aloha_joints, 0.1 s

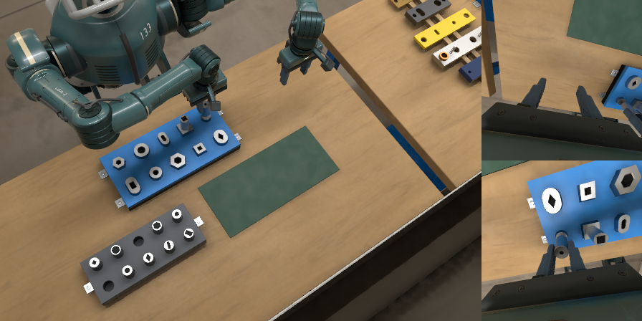R joints 110 -9 -92 95 -71 83 -78, 292 134 98, 1 0 -100, 1 -100 0, 24. L joints 114 79 -91 113 -76 109 -143, 360 379 157, 0 0 -100, 1 -100 0, 60. Torso joints 256. Base. Camera 882 -210 1253, -31 27 -91, 53 84 6
[1.998, 1.383, -1.593, 1.971, -1.328, 1.903, -2.498, 0.54, 1.921, -0.151, -1.608, 1.660, -1.239, 1.451, -1.370, 0.22, 0.256, 0.000, 0.000, 0.000]

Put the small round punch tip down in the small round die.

[1.998, 1.384, -1.593, 1.972, -1.328, 1.903, -2.498, 0.54, 1.915, -0.152, -1.615, 1.664, -1.246, 1.444, -1.366, 0.00, 0.256, 0.000, 0.000, 0.000]
